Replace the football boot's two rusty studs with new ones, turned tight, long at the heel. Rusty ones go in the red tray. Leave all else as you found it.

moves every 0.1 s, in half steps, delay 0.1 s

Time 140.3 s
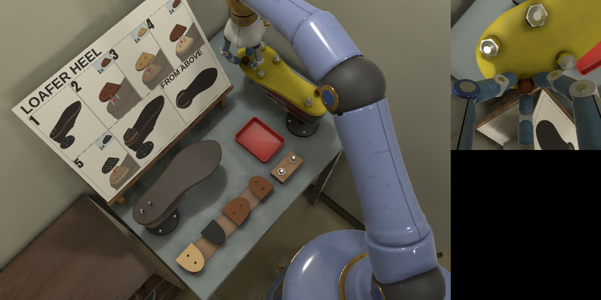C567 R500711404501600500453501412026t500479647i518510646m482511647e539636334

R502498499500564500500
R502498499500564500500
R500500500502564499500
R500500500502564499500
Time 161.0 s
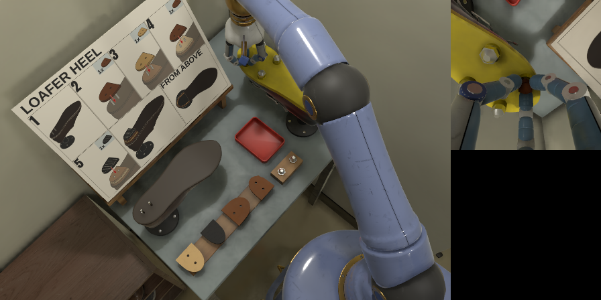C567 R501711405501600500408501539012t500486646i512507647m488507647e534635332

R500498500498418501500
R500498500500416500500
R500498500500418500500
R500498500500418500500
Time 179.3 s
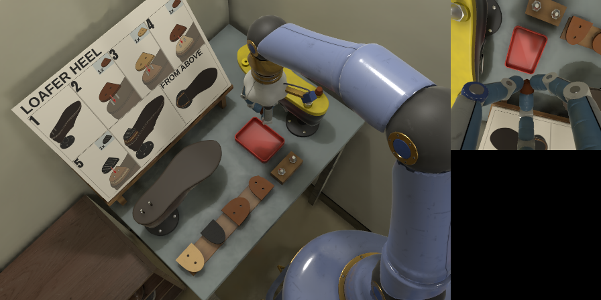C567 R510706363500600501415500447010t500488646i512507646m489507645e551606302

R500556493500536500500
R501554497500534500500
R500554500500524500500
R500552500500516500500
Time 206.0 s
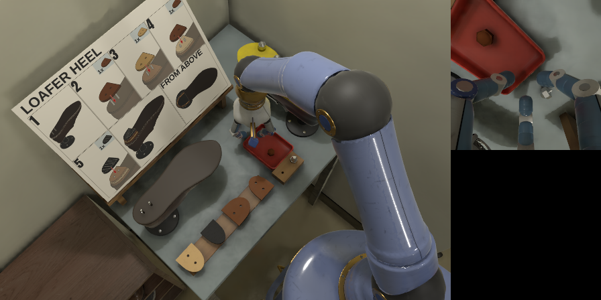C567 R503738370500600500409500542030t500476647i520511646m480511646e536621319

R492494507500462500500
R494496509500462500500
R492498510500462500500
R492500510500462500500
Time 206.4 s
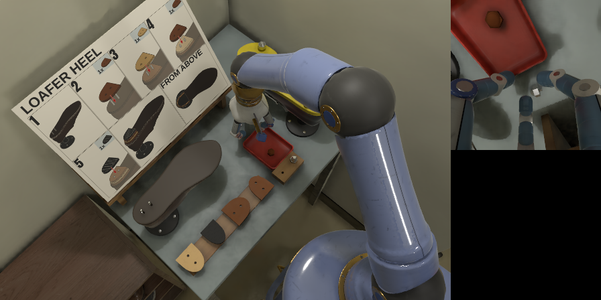C567 R502737371500600500402500519030t500476647i520511646m480511646e537622320

R492500510500462500500
R492500510500460500500
R491500508500460500500
R492502507500462500500
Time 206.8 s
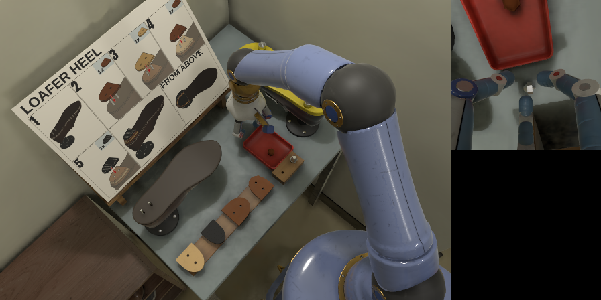C567 R500737374500600500401500487030t500476647i520511646m480511646e538624323

R492504507500462500500
R492504507501462502500
R495506508501462502500
R496508505500462500500
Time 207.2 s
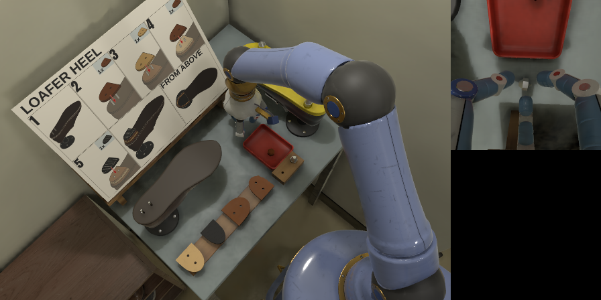C567 R498738375500600500408500460030t500476647i520511646m480511646e539626326

R496508505500462500500
R496506505500470500500
R499506505500480500500
R497506502500490500500
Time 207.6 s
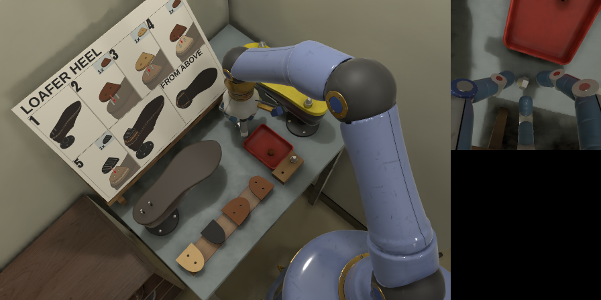C567 R497740376500600500421500439030t500476647i520511646m480511646e540628328

R497506502
R498504501
R498504501
hold
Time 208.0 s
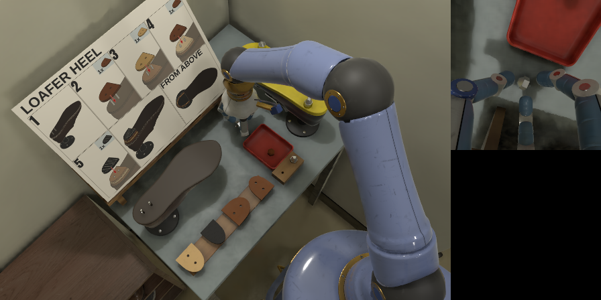C567 R497741376500600500422500437030t500476647i520511646m480511646e540628329

hold
hold
R499502503
R498506504
R499508505
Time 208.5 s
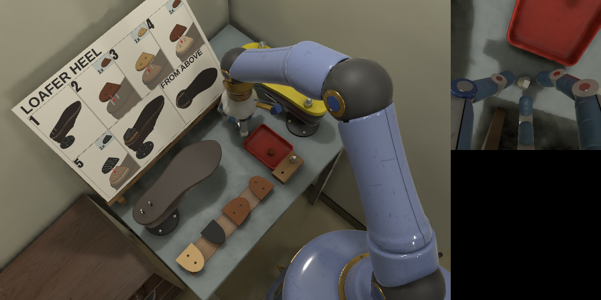C567 R496742377500600500422500437030t500476647i520511646m480511646e539629329

R499508505
R501510506
R501510506
R501510506
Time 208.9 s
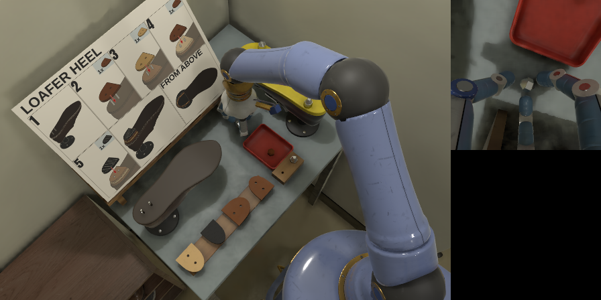C567 R496744378500600500422500437030t500476647i520511646m480511646e539631330

R500508507
R500508504
R502508503
R501508502
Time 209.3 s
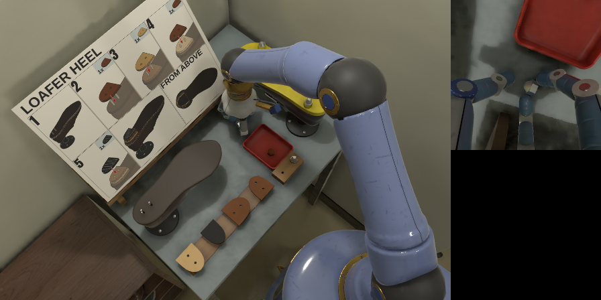C567 R496746379500600500422500437030t500476647i520511646m480511646e539632331

R499506503
hold
R500500500
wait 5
Rt500504500i497499500m503498500
Rt500505500i496498500m504498500
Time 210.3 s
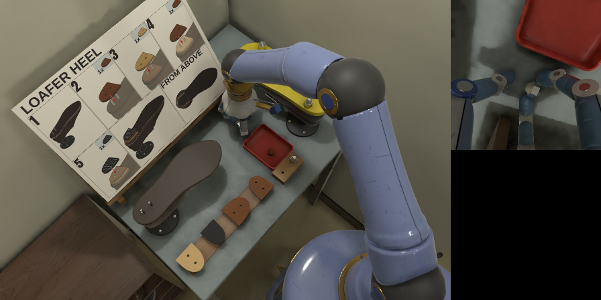C567 R496746380500600500422500437030t500477647i520511646m480511646e538633332

Rt500505500
Rt500504500i496498500m504498500
Rt500508496i490494495m510494495
Rt500519489i476486484m525486484
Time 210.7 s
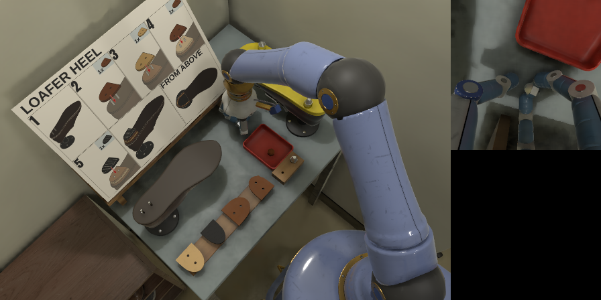C567 R496746380500600500422500437021t500482647i517510647m484509647e538633332

Rt500526483i467481473m533482473
Rt500517489i471486478m529487478
Rt500512493i474489482m526489482
Rt500510494i476493486m524491484
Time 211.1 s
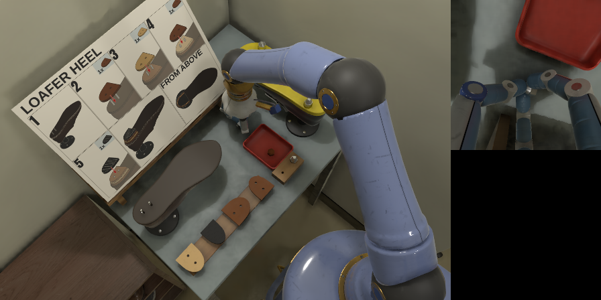C567 R496746379500600500422500437000t500495639i508501640m493503641e539633332

Rt500508496i482493489m517491488
Rt500488507i508508506m492506506
R502498499t500483507i511510506m488508506
R502494496t500482506i512510505m488509505
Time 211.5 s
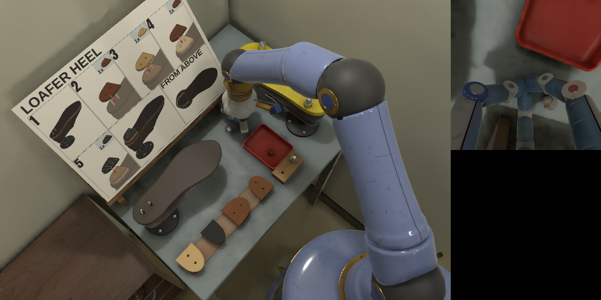C567 R496747379500600500422500437003t500491642i510503643m491504643e538633332

R505490492m491506502
R504486491
R503486489500502500500
R501486490500508500500
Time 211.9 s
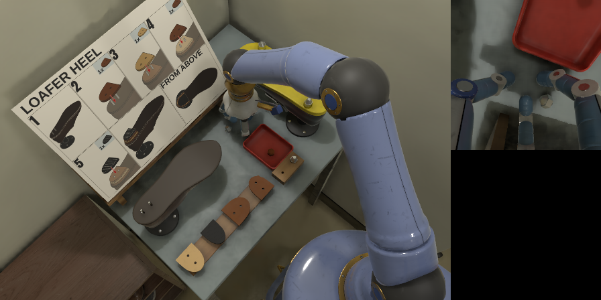C567 R497744378500600500422500437030t500477647i520512647m480511646e539631331

R499486491500516500500
R498486489500522500500
R495486489500526500500
R497486490500530500500
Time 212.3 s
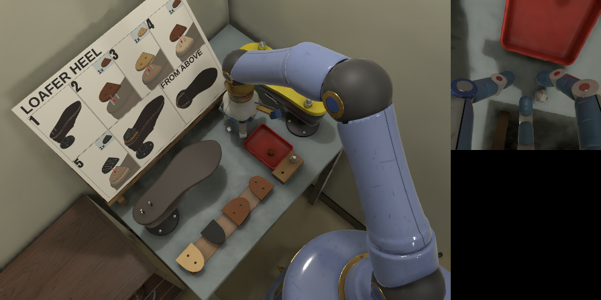C567 R497741376500600501414500449031t500476647i520512647m480512646e539627327

R497488490500530500500
R497492490498530501500
R498494492497528502500
R497496495493530504500
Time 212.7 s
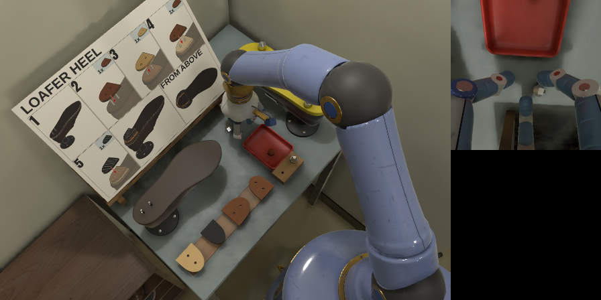C567 R496739374499600500405499469031t500476647i520512647m480512646e538626325

R497498495493530504500
R498498497493530504500
R495498496494530506500
R493498497494530506500
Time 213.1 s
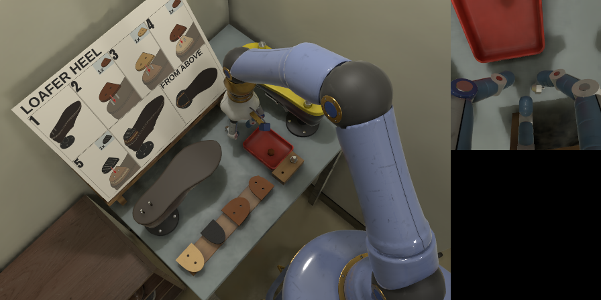C567 R495739373496600496401495488031t500476647i521512647m480512646e538626325

R493498497494530506500
R495498499493528504500
R493498500493528504500
R494500501494530506500
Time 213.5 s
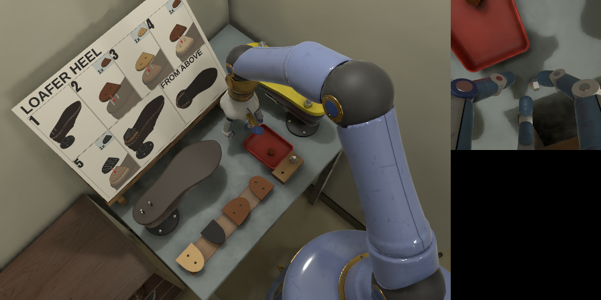C567 R494739372491599493401492512031t500476647i521512647m480512646e538626326

R494500501494528506500
R496500500494522506500
R494500501492516507500
R494500501492512507500
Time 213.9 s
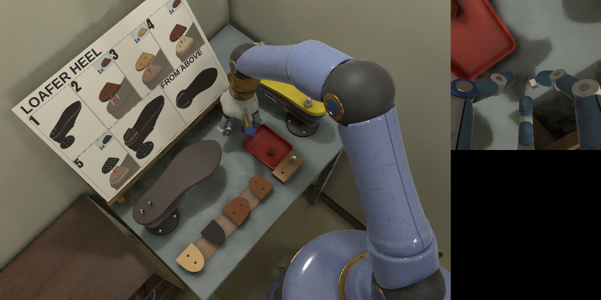C567 R493739372485598490405488529031t500476647i521512647m480512646e539627327

R492502502491510508500
R492504502491510508500
R492504502491510508500
R490506503492510507500
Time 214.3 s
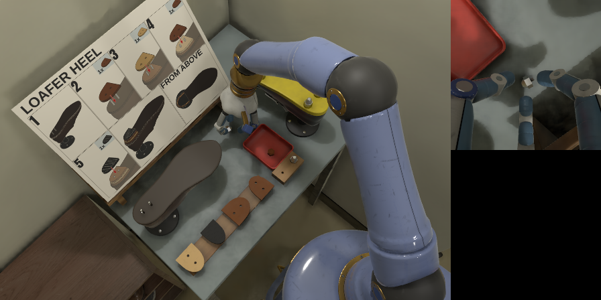C567 R491739373480597486408486536031t500476647i521512647m480512646e541628329

R490506503494510509500
R489508502492510510500
R491506501492508507500
R497504502496506505500
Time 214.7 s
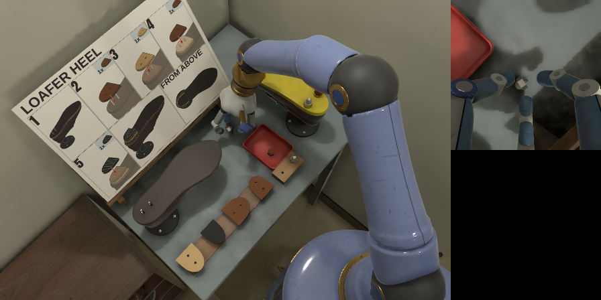C567 R489741373473594482412483544031t500476647i521512647m480512646e543631332

hold
hold
hold
R497500499
R497504499
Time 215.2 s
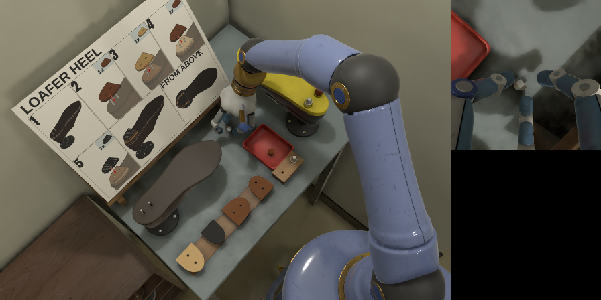C567 R488741373471594482413482545031t500476647i521512647m480512646e543632332

R495508499
R496510500
R496510500
R497512499
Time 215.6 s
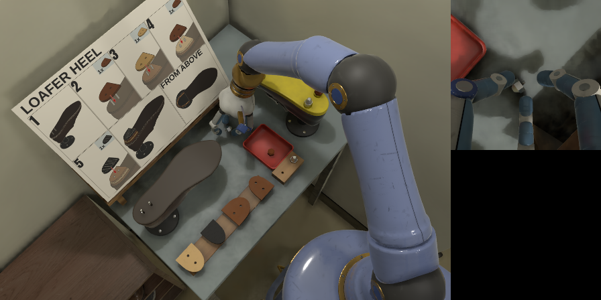C567 R487743373471594482413482545031t500476647i521512647m480512646e543633333

R498512501
R498512501
R498508501
R500506500
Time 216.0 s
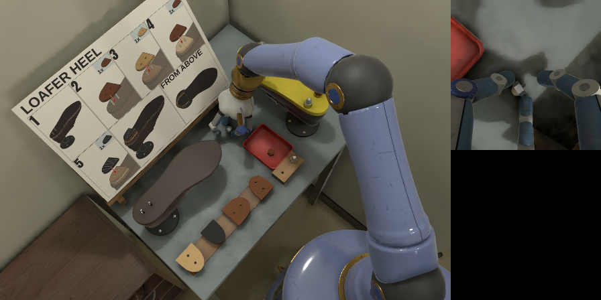C567 R487745373471594482413482545031t500477647i521512647m480512646e542635334

R500500500
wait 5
Rt500501500m502499500
Rt500502501
hold
Rm502499501
Rm502499500
R500500500m502499500
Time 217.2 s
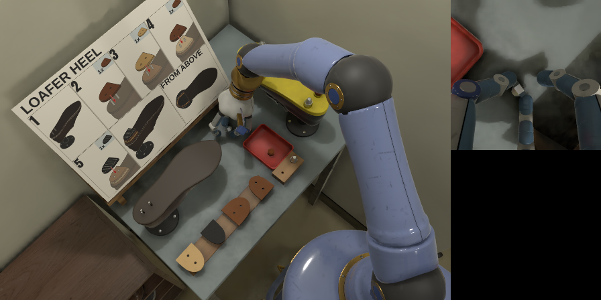C567 R487745373472594482413482545028t500479647i521512647m482510647e542634334

Rm503498500
hold
Rm502499500
hold
hold
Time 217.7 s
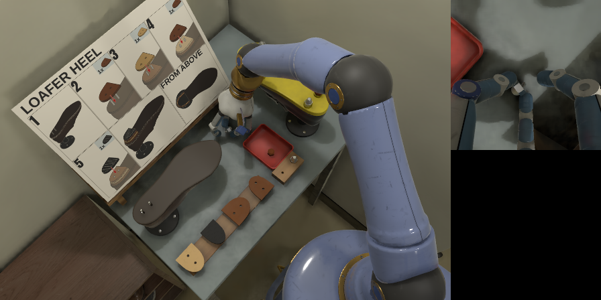C567 R487745373471594482413482545026t500479647i521512647m485509647e542634334

Rt500503501m502498500
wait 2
Rt500503500m503498499
Rt500504500
Rm503497499
Rt500505499m503496498
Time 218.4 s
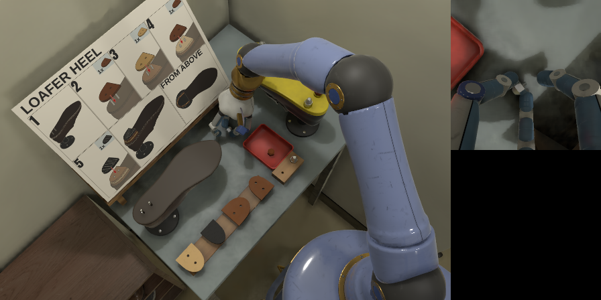C567 R487745373472594482413482545024t500481649i521512647m486509648e542634334

Rt500507497m503495498
Rt500508497m503494498
Rt500508496
Rt500508496
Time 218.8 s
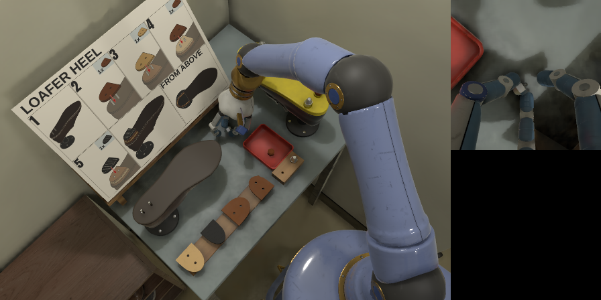C567 R487745373472594482413482545022t500483648i521512647m486510648e542634334

Rt500508496
Rm503494498
R500498500m503494498
R500494500
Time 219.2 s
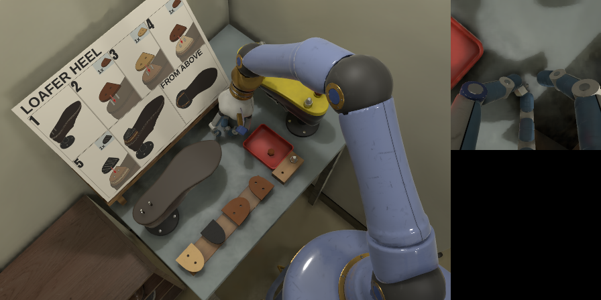C567 R487745373471594482413482545022t500486647i521512647m484511649e542634334

R502494499
R502492496
R502494496
R503494498
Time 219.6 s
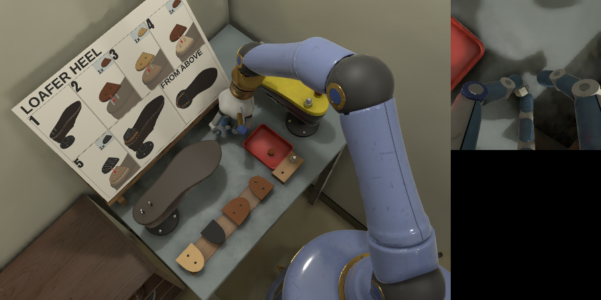C567 R487744373471594482413482545022t500487646i521512647m483511649e542633333

hold
hold
hold
hold
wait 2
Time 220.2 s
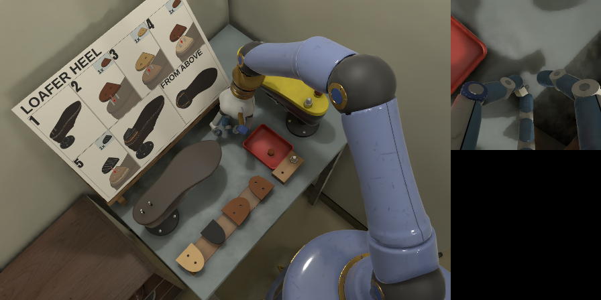C567 R488743373471594482413482545022t500487646i521512647m483511649e543633333

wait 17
Ri502501500
Rt500506497m504494498
Ri502501500
Rt500507497i503502500
hold
hold
